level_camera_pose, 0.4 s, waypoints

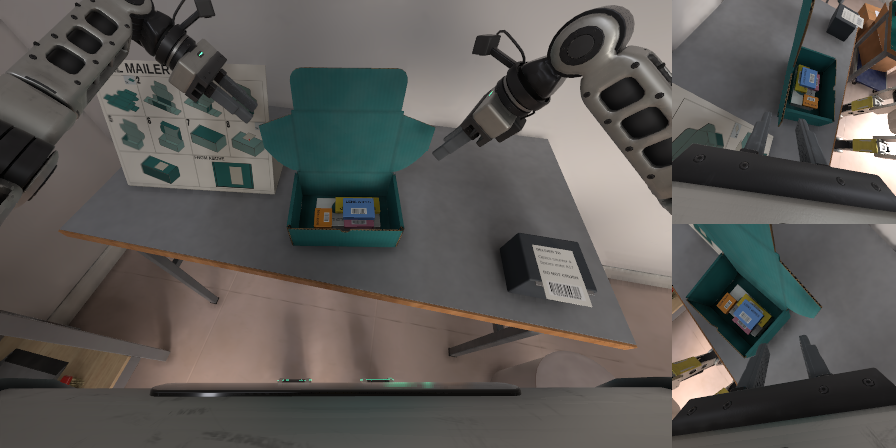R 208 301 381, -38 89 26, 60 3 80, 43. L -177 280 464, 67 74 -6, -1 -7 -100, 35. Base. Head 0 56. Camera 520, 0 83 56, 100 0 0
R552575345462589526560503580043 L456570366567574494499493400035 B500500500 E500500

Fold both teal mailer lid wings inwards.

R555571352447583519537502593040
